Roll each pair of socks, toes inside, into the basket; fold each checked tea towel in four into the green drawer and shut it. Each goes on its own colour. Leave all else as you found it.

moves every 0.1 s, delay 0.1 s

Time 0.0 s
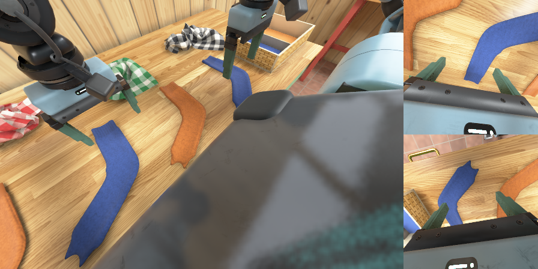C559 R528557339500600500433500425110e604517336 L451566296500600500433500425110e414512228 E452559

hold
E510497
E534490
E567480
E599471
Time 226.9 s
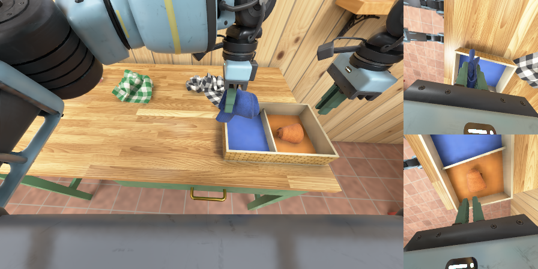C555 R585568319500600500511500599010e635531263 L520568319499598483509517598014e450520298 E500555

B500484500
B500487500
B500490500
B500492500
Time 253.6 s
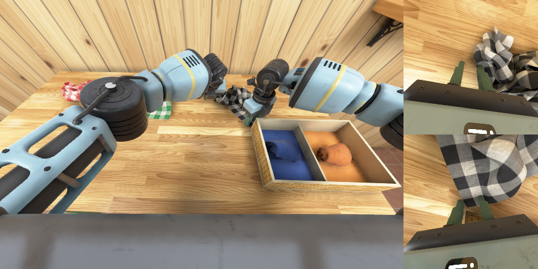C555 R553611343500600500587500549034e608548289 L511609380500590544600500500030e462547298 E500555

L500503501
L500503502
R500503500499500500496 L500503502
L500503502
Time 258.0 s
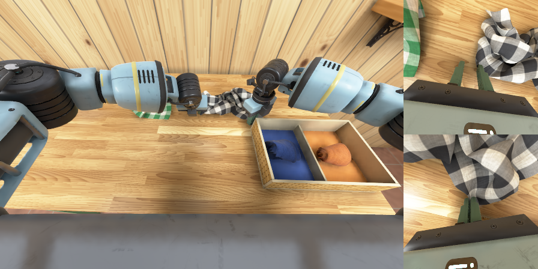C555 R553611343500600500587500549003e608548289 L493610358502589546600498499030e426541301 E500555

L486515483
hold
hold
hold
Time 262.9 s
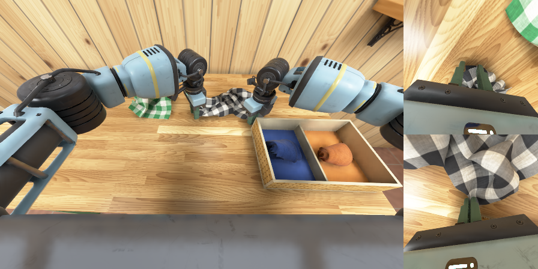C555 R554610343501600500587499549003e608548289 L495608352499600500459499591028e437546301 E500555

L500504501
hold
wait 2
L500502500
L500503500
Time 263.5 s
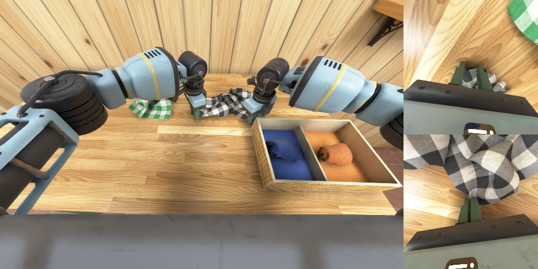C555 R554610343501600500587499549003e608548289 L495609352499600500460499591028e437547301 E500555

L500503500
L500504500
hold
L500503500499500500497
L500503500499500500507
L500504500500500500496
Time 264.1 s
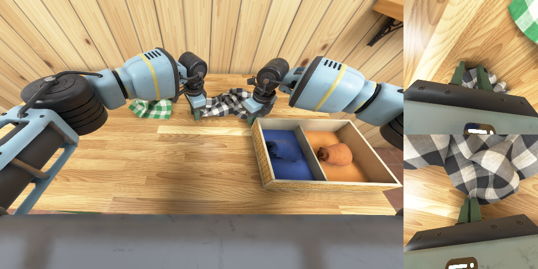C555 R554610343501600500587499549003e608548289 L495610352500600501460499591025e437547301 E500555

hold
L500503500499500500500
hold
L500504500499500500496
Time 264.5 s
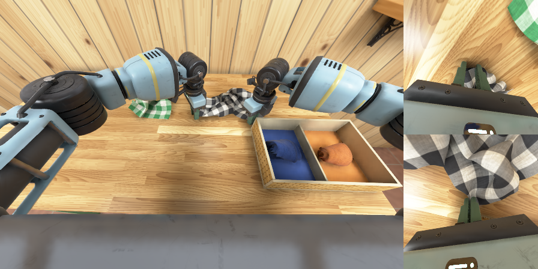C555 R554610343501600500587499549003e608548289 L495610352500600501459499591021e437547301 E500555

hold
L500503499499500500496
hold
L500504500500500501496
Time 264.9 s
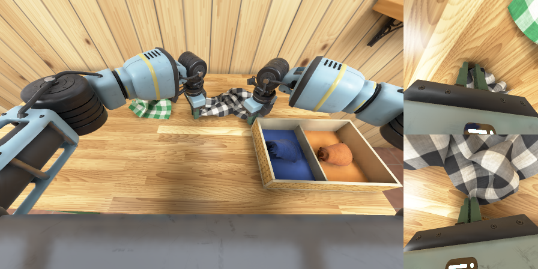C555 R554610343501600500587499549003e608548289 L495610352500600501459499591014e437547301 E500555

hold
L499503500499500500497
hold
L499504501500500500497
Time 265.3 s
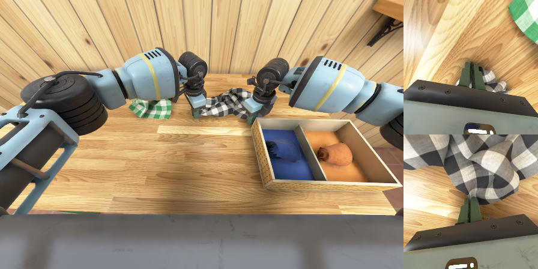C555 R554610343501600500587499549003e608548289 L495610352500600501459499591006e437547301 E500555

hold
L500503500
hold
hold
L500504500
hold
L500503500
hold
hold
L500504500
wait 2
L500503500
hold
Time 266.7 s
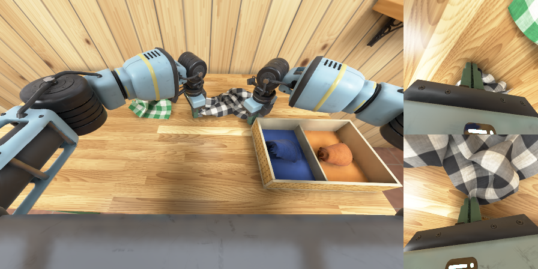C555 R554610343501600500587499549003e608548289 L495610352500600501459499591002e437547301 E500555

hold
L500504500
hold
hold
L500503500
hold
hold
L500504500
hold
hold
L500503500
hold
hold
L500504500
hold
hold
L500503500
hold
hold
L500504500
hold
hold
L500503500
hold
hold
L500504500
hold
hold
L500503500
hold
hold
L500504500
hold
hold
L500503500
hold
hold
L500504500
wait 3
R496489500500498500500 L496488499499502501500
R491473500500495500500 L491474498499503501500
R488463501503492500500 L487465496502504500500
R487464501505489499500 L485466493505505500500
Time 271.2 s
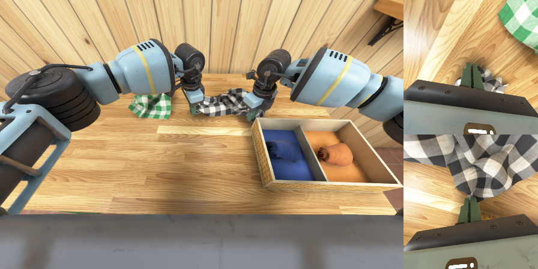C555 R551603343500600501585499553003e607545289 L492602351499600501462499593002e434544301 E500555

R488466501507487498500 L482467493507505501500
R488468502508487498500 L480468493507505501500
R488470501508487498500 L479468492508506501500
R487469501508486498500 L479468492508506501500
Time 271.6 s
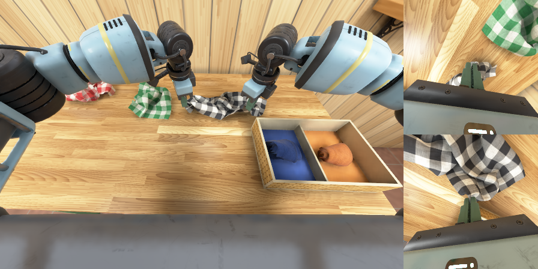C555 R546588344502599512573490568003e607538290 L484588348499599512470489595002e422536300 E500555

R486468500508485498500 L479468492508505501500
R486467498508486498500 L480468492508505501500
R488467496508487497500e498480499 L481467492508505501500
R490467495508487496500 L482467492508505501500
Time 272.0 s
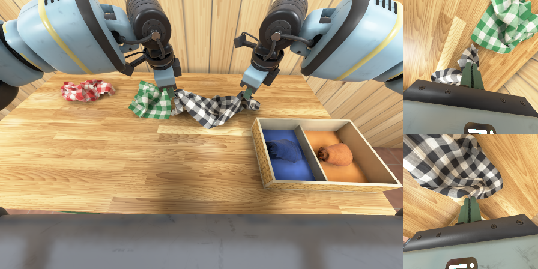C555 R540574343501597525557479580003e605532291 L475574344499597524478476594002e409528295 E500555

R493466493508487496500 L484468491507505502500
R495466492507488495500 L486468490507505502500
R495466491507488494500 L487466490508505502500e484482487
R493467490508488494500 L486466490508504502500e485481486
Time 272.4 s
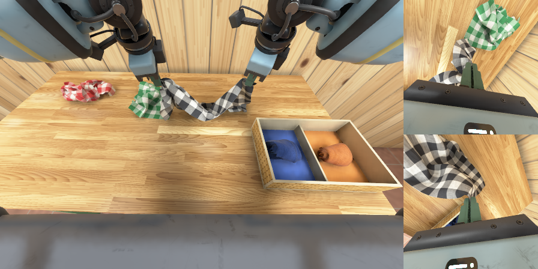C555 R537559340502593536539466586003e605524289 L468560340499593536485464592002e400522290 E500555

R492467488508488494500 L486465489508504502500
R492467487507488494500 L486465489507505503500
R492465488507488495500 L487464490508505503500
R493465489508488495500 L488465490508504502500
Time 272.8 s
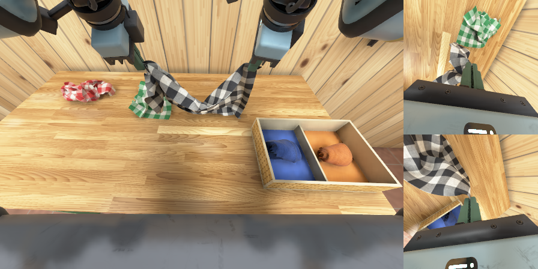C555 R534544335502588547519453586003e604516288 L462544336499588547493453588002e394515284 E500555

R493465490508488494500 L487464490508504502500
R494467491507489494500e498481492 L487466491507504502500
R497480494504493497500 L491479495504503501500e493492490
R499493498
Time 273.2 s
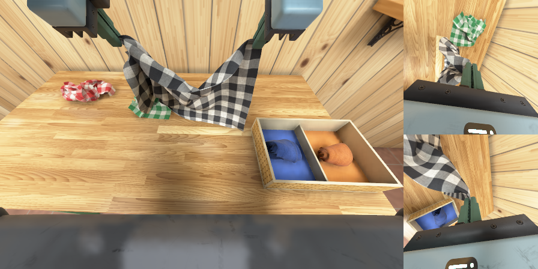C555 R531529331500582557501443582003e603507285 L457529332500583557500443583002e389510278 E500555

hold
R500502501500500500500
hold
hold
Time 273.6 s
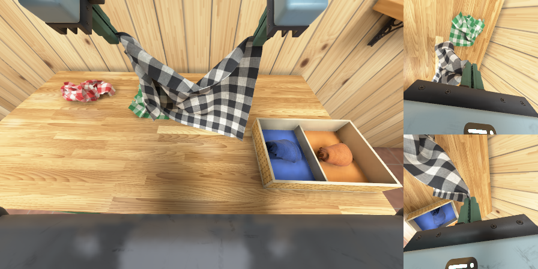C555 R531529330500582557500443582003e603507284 L456529332500582557500443582002e388509276 E500555

L500499500
R500500500
hold
hold
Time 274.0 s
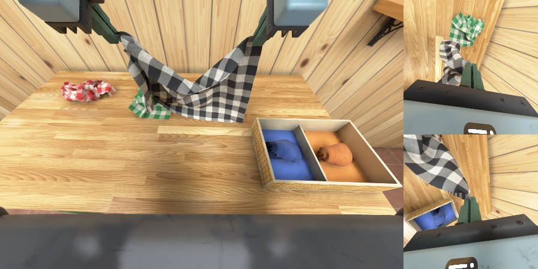C555 R531529330500582557500443582003e603507284 L456529332500582557500443582002e388509277 E500555

hold
hold
hold
hold
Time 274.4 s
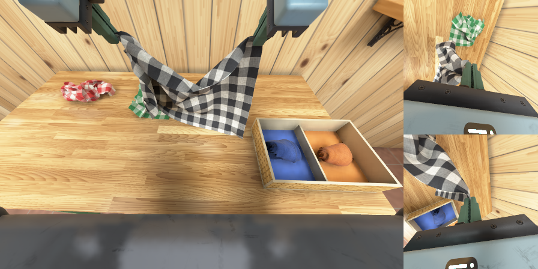C555 R531529330500582557500443582003e603506284 L456529332500582557500443582002e388509277 E500555

hold
hold
hold
hold
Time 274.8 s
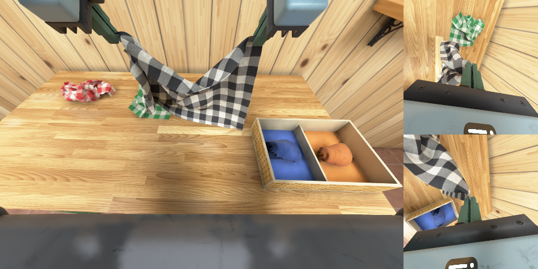C555 R531529330500582557500443582003e603506284 L456529332500582557500443582002e388509277 E500555

R505500500 L491500498
R509500501 L482499497
R510499502 L478499498
R510499502 L479500499
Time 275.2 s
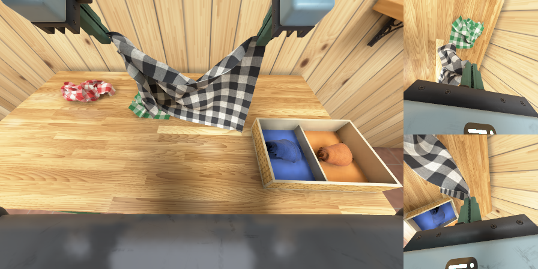C555 R533529331500582557500443582003e605507284 L451529331500582557500443582002e385510275 E500555

R510500503 L480500500
R510500503 L482500499
L489501499
R502500500
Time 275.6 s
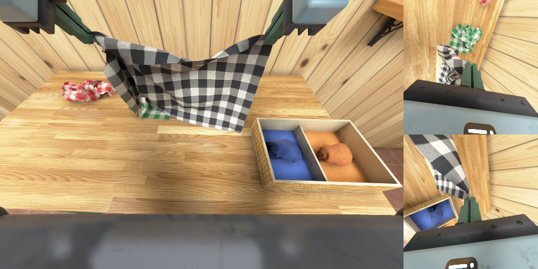C555 R538529332500582557500443582003e608508282 L443529331500582557500443582002e379513270 E500555

hold
hold
hold
hold
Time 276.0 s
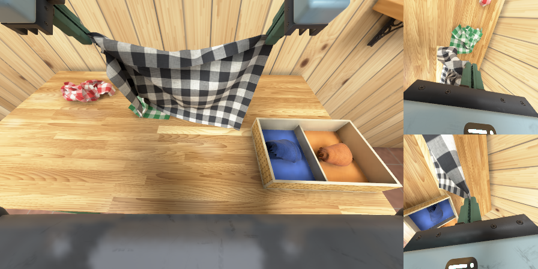C555 R538529332500582557500443582003e609508282 L443529331500582557500443582002e379514270 E500555

hold
hold
hold
hold
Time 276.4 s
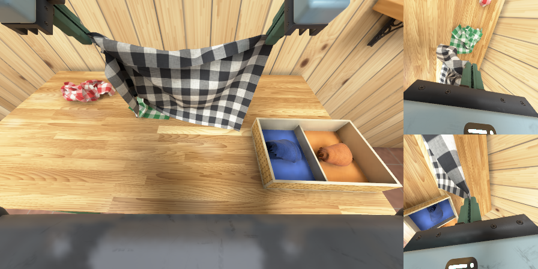C555 R538529332500582557500443582003e609508282 L443529331500582557500443582002e379513270 E500555

hold
hold
hold
hold
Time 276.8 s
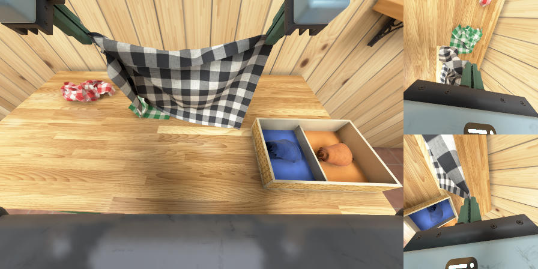C555 R538529332500582557500443582003e609508282 L443529331500582557500443582002e379513270 E500555

hold
hold
hold
L500499500500506505500
